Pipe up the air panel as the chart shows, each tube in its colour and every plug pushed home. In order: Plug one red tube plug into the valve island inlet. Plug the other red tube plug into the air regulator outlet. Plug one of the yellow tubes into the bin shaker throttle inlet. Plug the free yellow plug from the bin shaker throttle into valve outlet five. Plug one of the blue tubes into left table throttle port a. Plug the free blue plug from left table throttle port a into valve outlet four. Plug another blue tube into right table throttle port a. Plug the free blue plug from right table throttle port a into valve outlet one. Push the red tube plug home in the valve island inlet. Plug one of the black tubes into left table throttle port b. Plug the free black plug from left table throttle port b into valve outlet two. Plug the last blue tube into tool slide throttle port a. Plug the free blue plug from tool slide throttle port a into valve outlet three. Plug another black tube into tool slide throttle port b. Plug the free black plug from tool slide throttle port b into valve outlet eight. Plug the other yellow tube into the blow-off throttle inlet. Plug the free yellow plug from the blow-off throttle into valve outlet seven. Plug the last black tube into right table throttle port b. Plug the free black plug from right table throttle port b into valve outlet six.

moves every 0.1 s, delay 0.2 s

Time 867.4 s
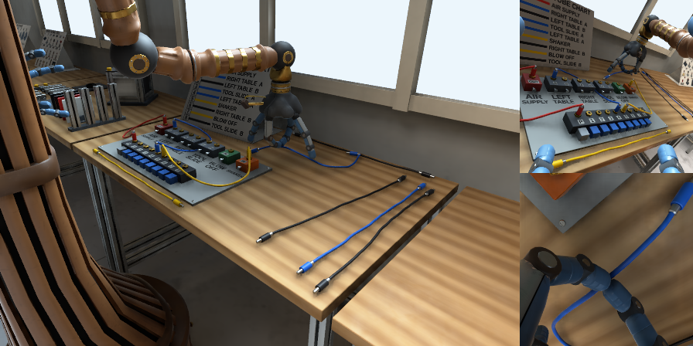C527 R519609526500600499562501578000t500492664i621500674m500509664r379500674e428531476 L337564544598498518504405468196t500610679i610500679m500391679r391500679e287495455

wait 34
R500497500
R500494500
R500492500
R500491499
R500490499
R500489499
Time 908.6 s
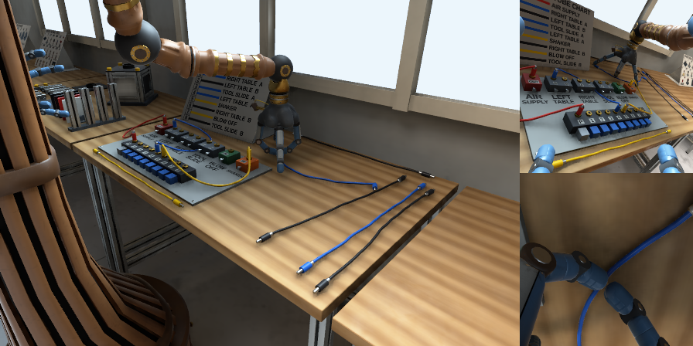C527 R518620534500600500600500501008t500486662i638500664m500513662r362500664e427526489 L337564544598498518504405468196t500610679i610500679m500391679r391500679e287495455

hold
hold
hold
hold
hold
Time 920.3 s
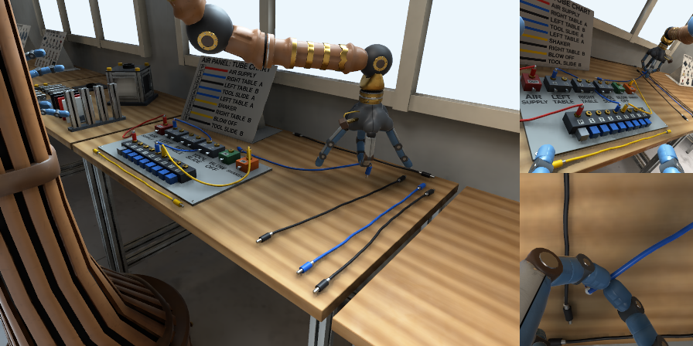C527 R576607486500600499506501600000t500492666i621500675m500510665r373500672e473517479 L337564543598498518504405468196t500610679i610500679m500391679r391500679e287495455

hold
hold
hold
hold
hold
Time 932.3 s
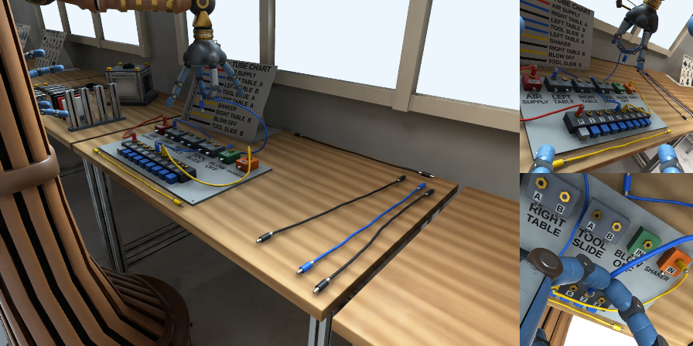C527 R460574543500600500550500414000t500492666i621500675m500510665r373500672e363491508 L337564544598498518504405468196t500610679i610500679m500391679r391500679e287495455

R487508520501504500500
R488509518501503500500
R488510517
R489511517500501500500
R489512518
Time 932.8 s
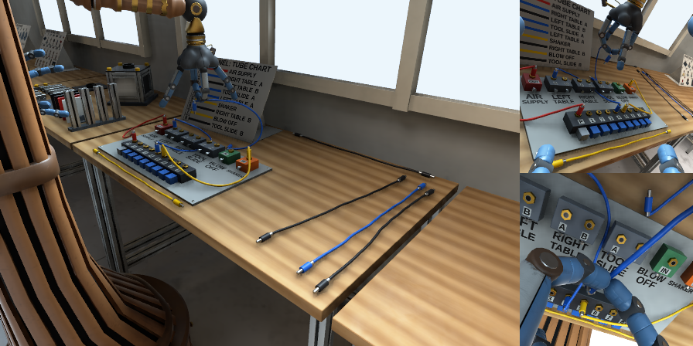C527 R452579555500600500543500410000t500492666i621500675m500510665r373500672e362487510 L337564544598498518504405468196t500610679i610500679m500391679r391500679e287495455

R489512518501501500500
R490511516
R492512514
R493513511501501500500
R494512508
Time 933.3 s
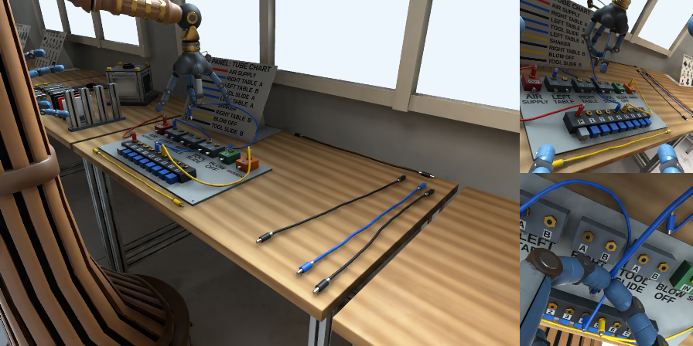C527 R446586565500600500541500409000t500492666i621500675m500510665r373500672e363486511 L337564544598498518504405468196t500610679i610500679m500391679r391500679e287495455

R496510506
R498510502
R500510500500501500500
R501509499
R501509499
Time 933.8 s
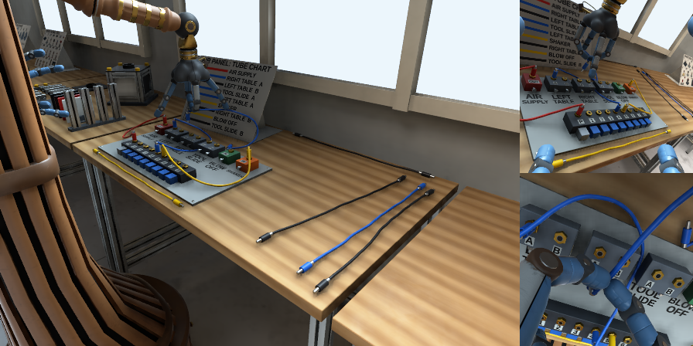C527 R443592569500600501540501409000t500492666i621500675m500510665r373500672e364488511 L337564544598498518504405468196t500610679i610500679m500391679r391500679e287495455

R501509499
R501508499
R501505499
R501503499
hold
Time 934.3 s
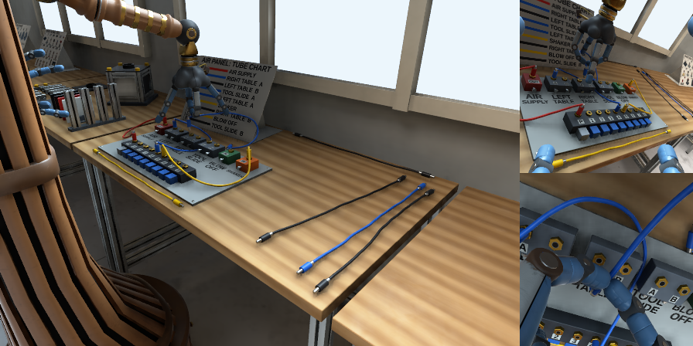C527 R443598570500600500540500408000t500492666i621500675m500510665r373500672e366490511 L337564544598498518504405468196t500610679i610500679m500391679r391500679e287495455

hold
R500500499
hold
hold
hold
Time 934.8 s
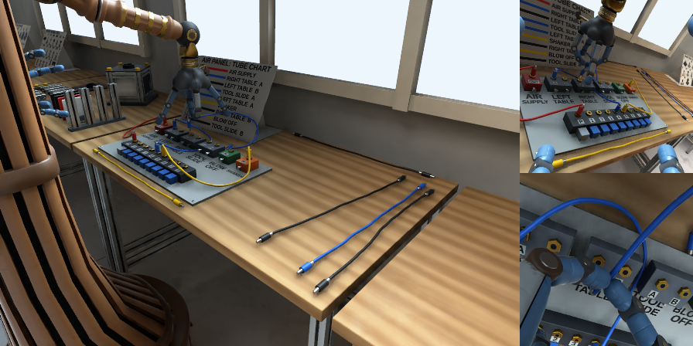C527 R443599570500600500540500408000t500492666i621500675m500510665r373500672e367490511 L337564544598498518504405468196t500610679i610500679m500391679r391500679e287495455

hold
hold
hold
hold
hold
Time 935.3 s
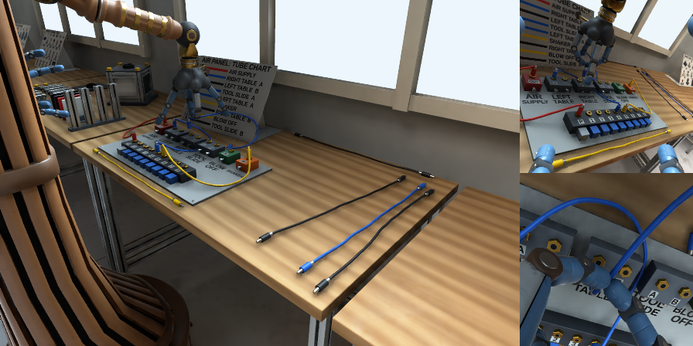C527 R443599569500600500540500408000t500492666i621500675m500510665r373500672e367490511 L337564544598498518504405468196t500610679i610500679m500391679r391500679e287495455

hold
hold
hold
hold
hold
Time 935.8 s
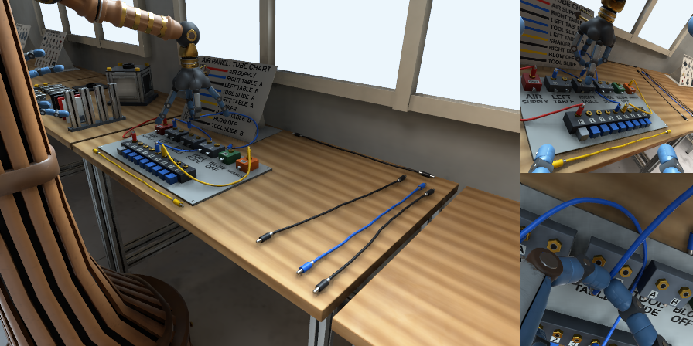C527 R443599569500600500540500408000t500492666i621500675m500510665r373500672e367490511 L337564544598498518504405468196t500610679i610500679m500391679r391500679e287495455

hold
hold
hold
hold
hold
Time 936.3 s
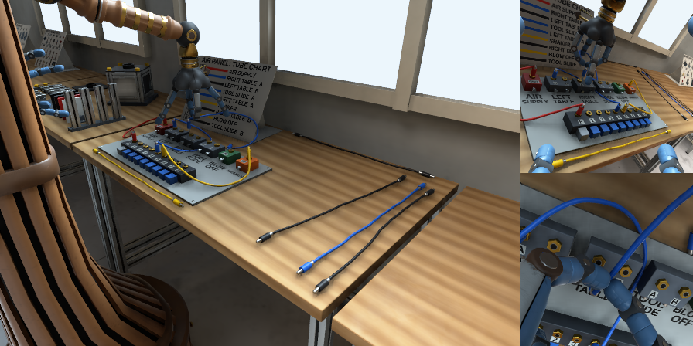C527 R443599569500600500540500408000t500492666i621500675m500510665r373500672e367490511 L337564544598498518504405468196t500610679i610500679m500391679r391500679e287495455

hold
hold
hold
hold
hold
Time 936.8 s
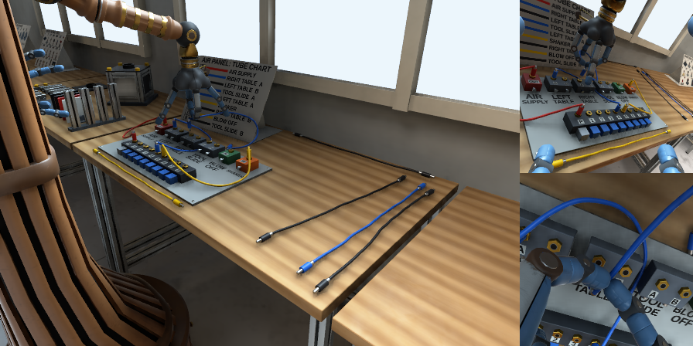C527 R443599569500600500540500408000t500492666i621500675m500510665r373500672e367490511 L337564544598498518504405468196t500610679i610500679m500391679r391500679e287495455

hold
hold
hold
hold
hold
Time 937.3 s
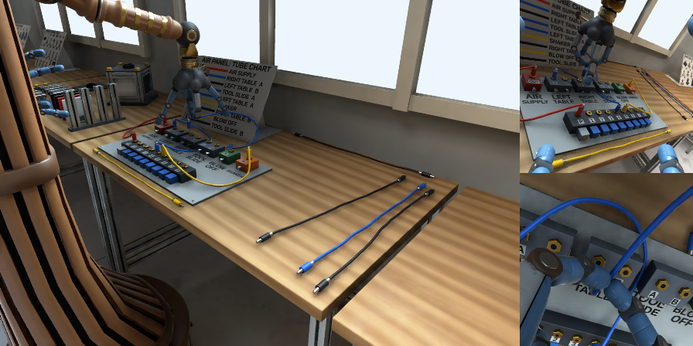C527 R443599569500600500540500408000t500492666i621500675m500510665r373500672e367490511 L337564544598498518504405468196t500610679i610500679m500391679r391500679e287495455

hold
hold
hold
hold
hold
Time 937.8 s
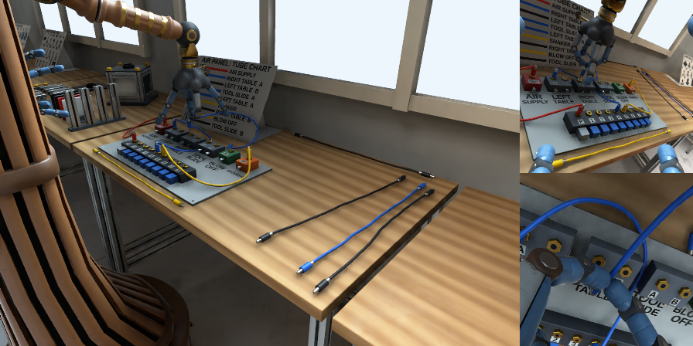C527 R443599569500600500540500408000t500492666i621500675m500510665r373500672e367490511 L337564544598498518504405468196t500610679i610500679m500391679r391500679e287495455

hold
hold
hold
hold
hold
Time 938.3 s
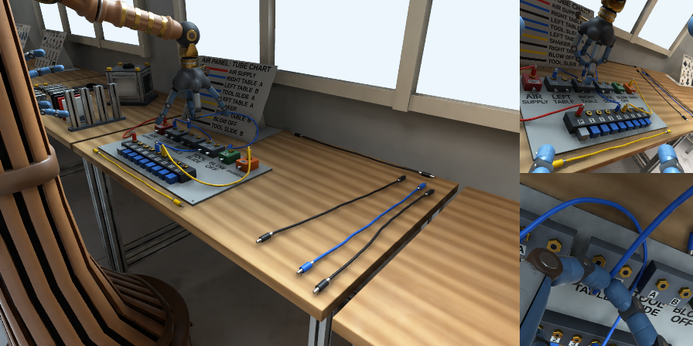C527 R443599569500600500540500408000t500492666i621500675m500510665r373500672e367490511 L337564544598498518504405468196t500610679i610500679m500391679r391500679e287495455

hold
hold
hold
hold
hold
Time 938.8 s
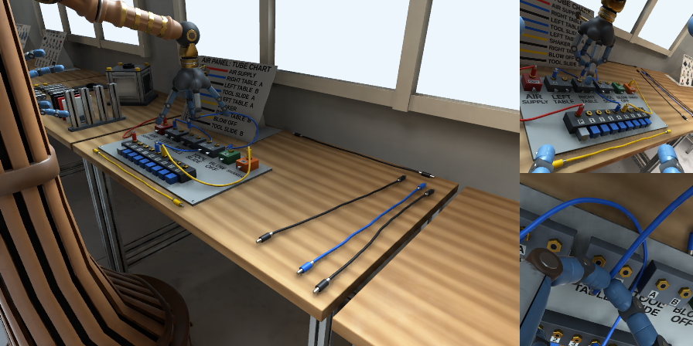C527 R443599569500600500540500408000t500492666i621500675m500510665r373500672e367490511 L337564544598498518504405468196t500610679i610500679m500391679r391500679e287495455

hold
hold
hold
hold
hold
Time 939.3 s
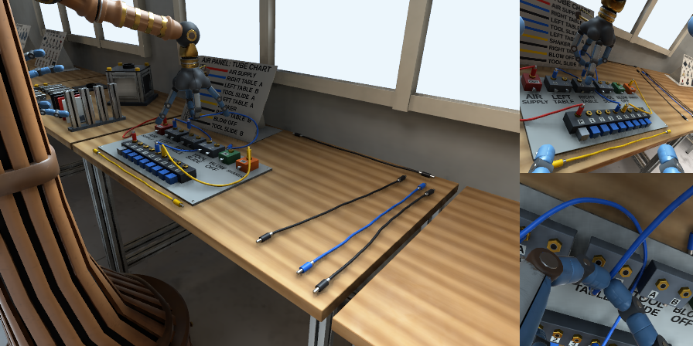C527 R443599569500600500540500408000t500492666i621500675m500510665r373500672e367490511 L337564544598498518504405468196t500610679i610500679m500391679r391500679e287495455

hold
hold
hold
hold
hold
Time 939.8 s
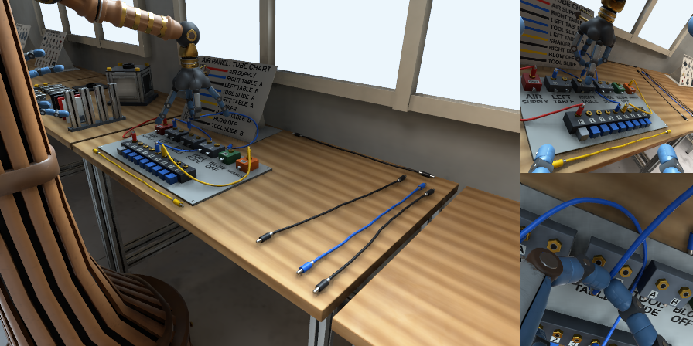C527 R443599569500600500540500408000t500492666i621500675m500510665r373500672e367490511 L337564544598498518504405468196t500610679i610500679m500391679r391500679e287495455

hold
hold
hold
hold
hold
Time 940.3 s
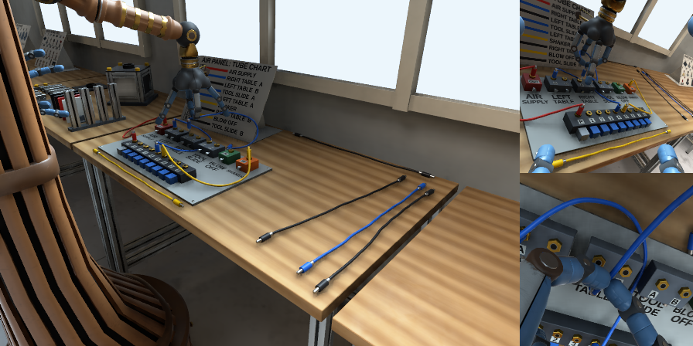C527 R443599569500600500540500408000t500492666i621500675m500510665r373500672e367490511 L337564544598498518504405468196t500610679i610500679m500391679r391500679e287495455

hold
hold
hold
hold
hold
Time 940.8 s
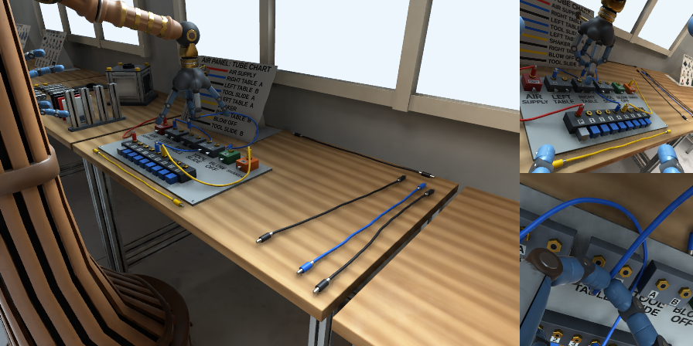C527 R443599569500600500540500408000t500492666i621500675m500510665r373500672e367490511 L337564544598498518504405468196t500610679i610500679m500391679r391500679e287495455

hold
hold
hold
hold
hold
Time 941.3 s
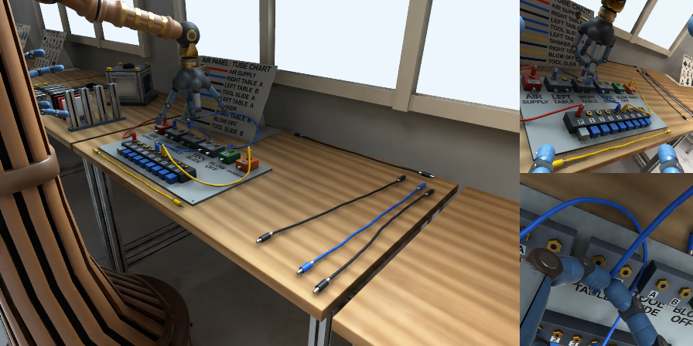C527 R443599569500600500540500408000t500492666i621500675m500510665r373500672e367490511 L337564544598498518504405468196t500610679i610500679m500391679r391500679e287495455

hold
hold
hold
hold
R501500500
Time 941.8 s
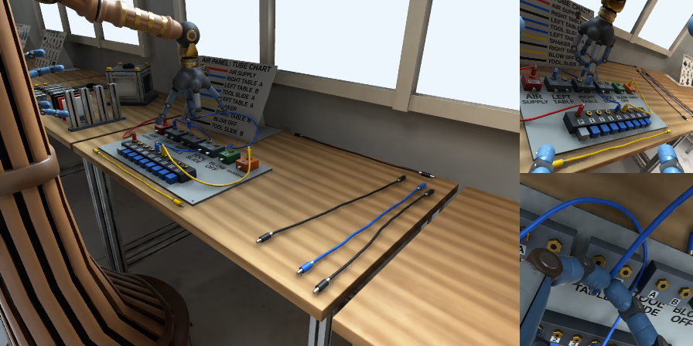C527 R443599569500600500540500408000t500492666i621500675m500510665r373500672e367490511 L337564544598498518504405468196t500610679i610500679m500391679r391500679e287495455

R502501500
R502502500
R502502500
R502502500
R502502500
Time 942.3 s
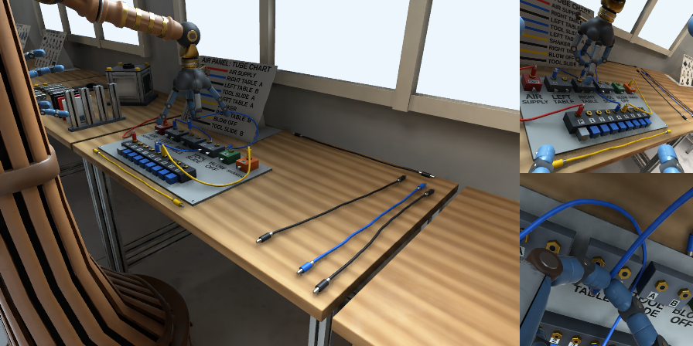C527 R444599570500600500540500408000t500492666i621500675m500510665r373500672e367491511 L337564544598498518504405468196t500610679i610500679m500391679r391500679e287495455

R502502500
hold
hold
hold
hold
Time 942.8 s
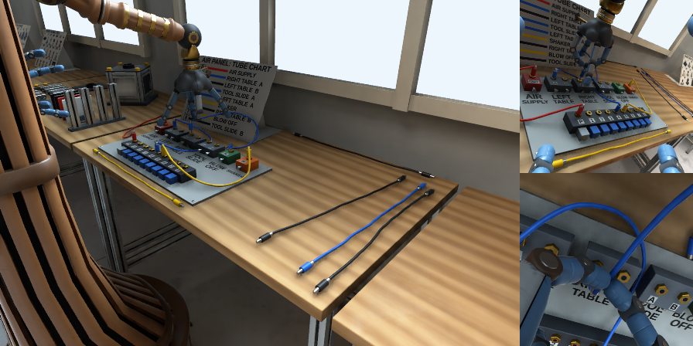C527 R444600570500600500540500408000t500492666i621500675m500510665r373500672e369491512 L337564544598498518504405468196t500610679i610500679m500391679r391500679e287495455

hold
hold
hold
hold
hold
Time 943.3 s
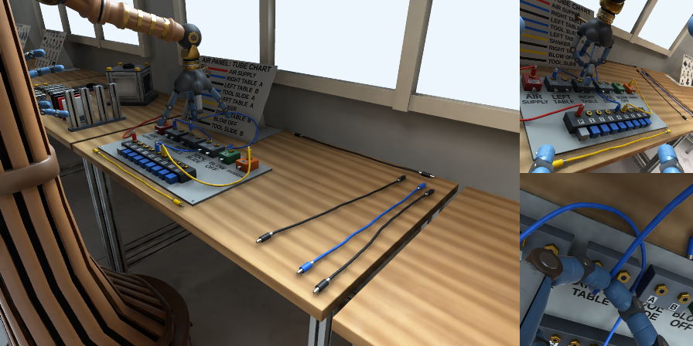C527 R444600570500600500540500408000t500492666i621500675m500510665r373500672e369491512 L337564544598498518504405468196t500610679i610500679m500391679r391500679e287495455

hold
hold
hold
hold
hold
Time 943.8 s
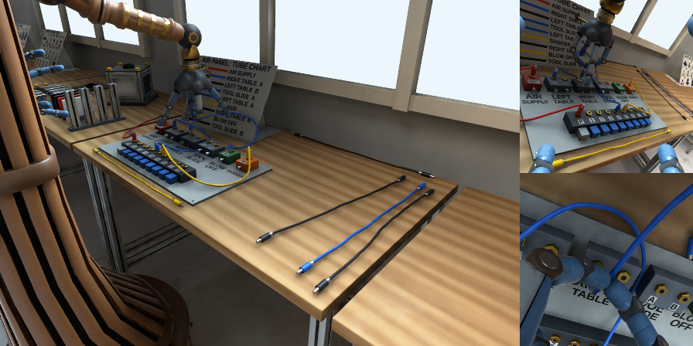C527 R445600570500600500540500408000t500492666i621500675m500510665r373500672e369491512 L337564544598498518504405468196t500610679i610500679m500391679r391500679e287495455

hold
hold
hold
hold
hold
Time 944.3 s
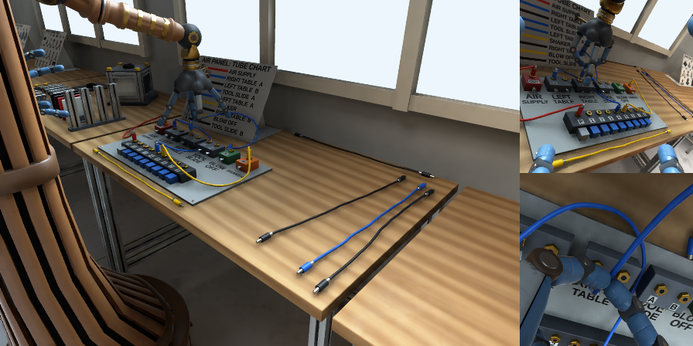C527 R445600570500600500540500408000t500492666i621500675m500510665r373500672e369491512 L337564544598498518504405468196t500610679i610500679m500391679r391500679e287495455

hold
hold
hold
hold
hold
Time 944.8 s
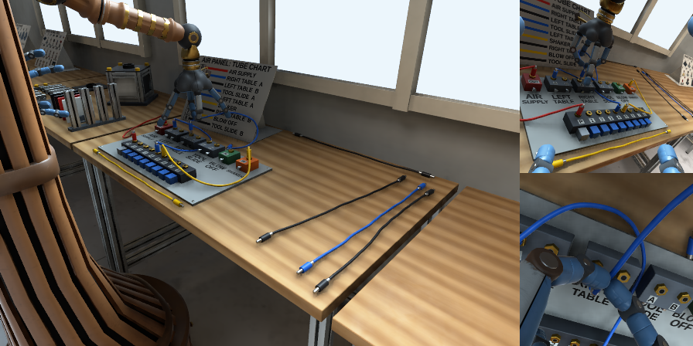C527 R445600570500600500540500408000t500492666i621500675m500510665r373500672e369491512 L337564544598498518504405468196t500610679i610500679m500391679r391500679e287495455

hold
R501500498
R501501498
R501501499
R501502500
hold
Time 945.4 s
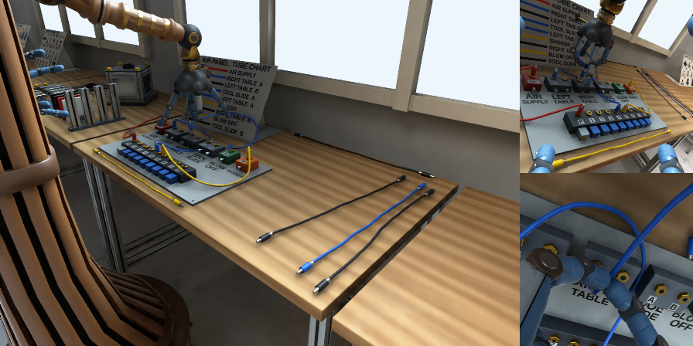C527 R445601570500600500540500408000t500492666i621500675m500510665r373500672e369491511 L337564544598498518504405468196t500610679i610500679m500391679r391500679e287495455

R500502499
hold
R500502500
hold
R500501499
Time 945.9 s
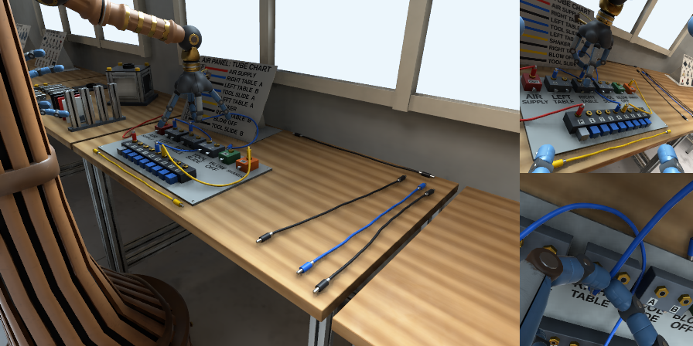C527 R445602570500600500540500408000t500492666i621500675m500510665r373500672e369492511 L337564544598498518504405468196t500610679i610500679m500391679r391500679e287495455

hold
R500500499
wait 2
R500501499t500509493m500487491r495500496
Rt500512491i499500500m500484488r496500497
R500502499i497500501m500484487r497500498
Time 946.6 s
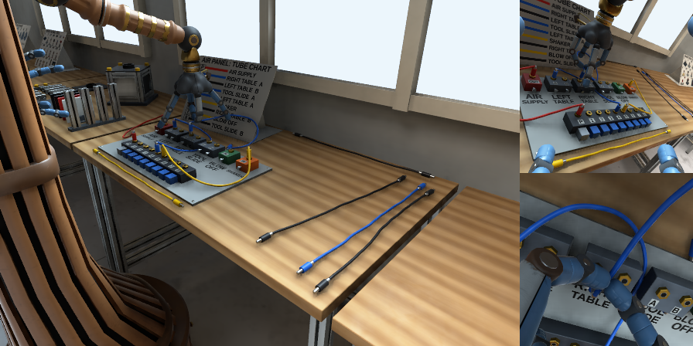C527 R444602570500600500540500408000t500492666i621500675m500510665r373500672e369492511 L337564544598498518504405468196t500610679i610500679m500391679r391500679e287495455

R500502499i496500502
R501502499r497500498
R500503499i497500501
R500503499i498500501
R500503499
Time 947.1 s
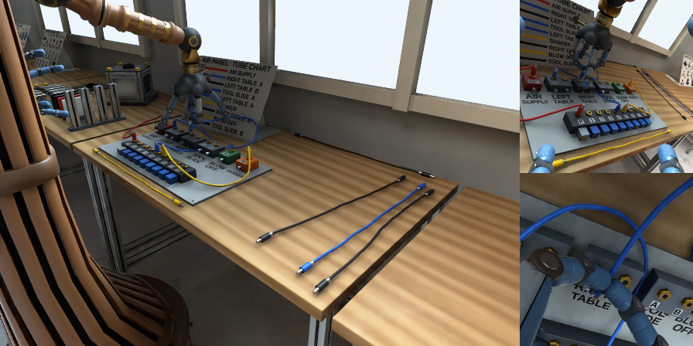C527 R444603570500600500540500408000t500492666i618500676m500510665r373500672e370492511 L337564544598498518504405468196t500610679i610500679m500391679r391500679e287495455

R500503499
R500503499
R500503499
R499504499
R499504499
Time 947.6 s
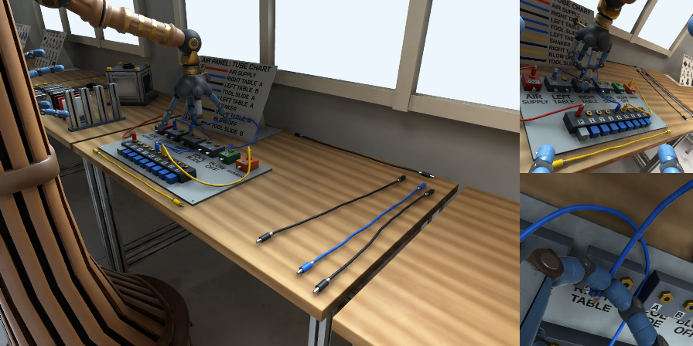C527 R444605570500600500540500408000t500492666i616500677m500510665r374500673e370493511 L337564544598498518504405468196t500610679i610500679m500391679r391500679e287495455

R499504498
R499504498
R499504498
R499504498
R499504498
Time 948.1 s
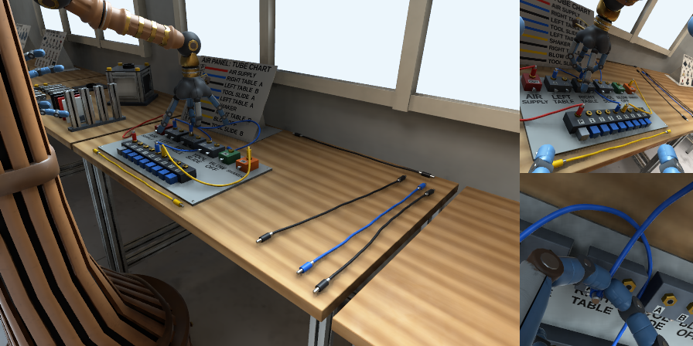C527 R443607570500600500540500408000t500492666i616500677m500510665r374500673e370494511 L337564544598498518504405468196t500610679i610500679m500391679r391500679e287495455

R500504499
R500504499
hold
R500502498
hold
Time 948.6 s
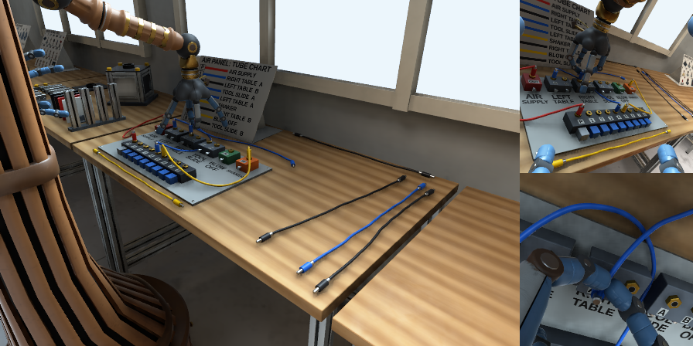C527 R443608570500600500540500408000t500492665i616500677m500510665r374500673e370494510 L337564543598498518504405468196t500610679i610500679m500391679r391500679e287495455

hold
R501502499
hold
hold
R501502499
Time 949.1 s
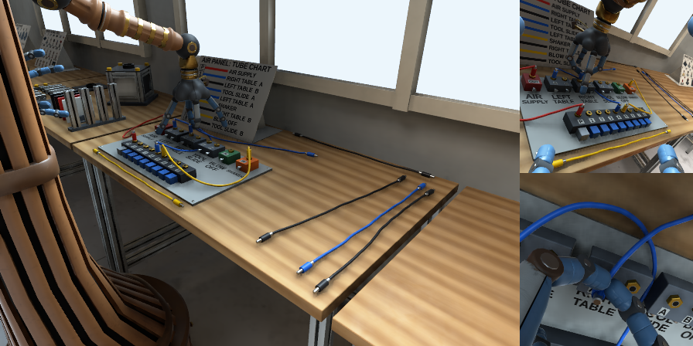C527 R442608570500600500540500408000t500492665i616500677m500510665r374500673e370494510 L337564543598498518504405468196t500610679i610500679m500391679r391500679e287495455

hold
hold
hold
hold
hold
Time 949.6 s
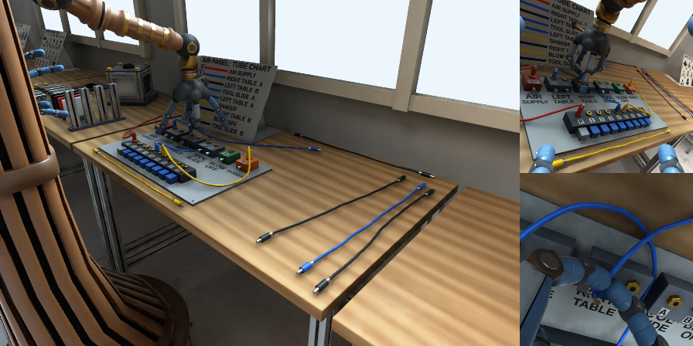C527 R442608570500600500540500408000t500492665i616500677m500510665r374500673e370494510 L337564543598498518504405468196t500610679i610500679m500391679r391500679e287495455

R501501499t500510491m500485488
R501499499t500509492m500486490
R501498499t500509493m500487491
R502498500t500508494m500488492
Rm500489492
hold
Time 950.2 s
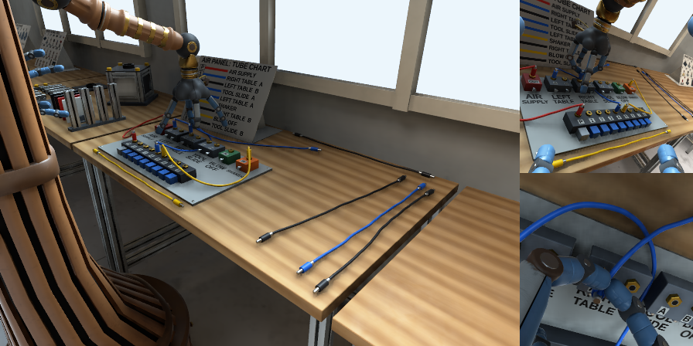C527 R442607570500600500540500408000t500492665i616500677m500510665r374500673e370494510 L337564544598498518504405468196t500610679i610500679m500391679r391500679e287495455

Rt500507494m500490493
hold
Ri501500499r496500497
R500500499t500504495i508500496m500494494r495500496
Rt500497496i519500489m500501496r486500490
Rt500493497i522500487m500505497
Rt500493498m500506498r480500484
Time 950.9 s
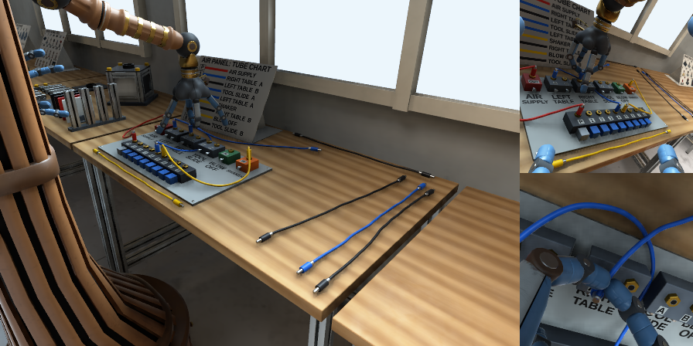C527 R443607570500600500540500408000t500492665i620500675m500510665r374500673e370494510 L337564544598498518504405468196t500610679i610500679m500391679r391500679e287495455

R501499499t500494500i514500490m499506500r489500490
Rt500498501i509500492m499503501r495500496
Rr495500496
Ri503500497
R500499499m500499500r497500497
